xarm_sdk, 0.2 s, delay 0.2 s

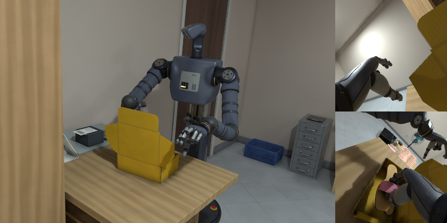R 570 -12 119, 0 0 -100, 5 100 0, 16, tips 14 31 123, 23 64 125, 6 60 124, -10 42 56, -22 42 51. L 742 255 223, 74 -11 -67, -67 -3 -74, 90, tips 15 6 125, 24 -99 126, 7 -99 125, -10 -40 66, -21 -39 59. Base. Camera 1723 668 661, -86 -43 -27, -46 88 7
right.set_servo_cartesian([569.5, -12.2, 118.5, -179.9, 0.0, 177.2])
right.set_gripper_position(144)
right.move_thumb(14.1, 30.7, 122.6)
right.move_index(22.9, 63.5, 124.7)
right.move_middle(5.9, 60.4, 123.5)
right.move_ring(-9.9, 42.4, 55.9)
right.move_little(-21.7, 41.6, 51.1)
left.set_servo_cartesian([741.9, 255.4, 223.2, -132.0, -5.6, -93.3])
left.set_gripper_position(799)
left.move_thumb(15.3, 6.2, 124.6)
left.move_index(23.9, -99.0, 125.7)
left.move_middle(6.7, -99.2, 124.9)
left.move_ring(-9.7, -40.2, 66.4)
left.move_little(-21.4, -39.0, 59.4)
base.move(0.0, 0.0, 0.0)

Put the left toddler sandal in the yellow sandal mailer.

right.set_servo_cartesian([577.3, -12.1, 52.0, -179.9, -0.2, 172.6])
right.set_gripper_position(11)
right.move_thumb(17.1, 43.7, 118.6)
right.move_index(21.8, 52.5, 120.7)
right.move_middle(5.8, 59.0, 123.5)
right.move_ring(-10.0, 42.7, 55.6)
right.move_little(-21.0, 40.8, 51.8)
left.set_servo_cartesian([741.8, 255.0, 223.4, -132.0, -5.6, -93.3])
left.set_gripper_position(796)
left.move_thumb(15.3, 6.1, 124.6)
left.move_middle(6.7, -99.3, 124.9)
left.move_ring(-9.7, -40.5, 66.7)
left.move_little(-20.9, -38.9, 58.6)
base.move(-0.1, 0.0, 0.0)
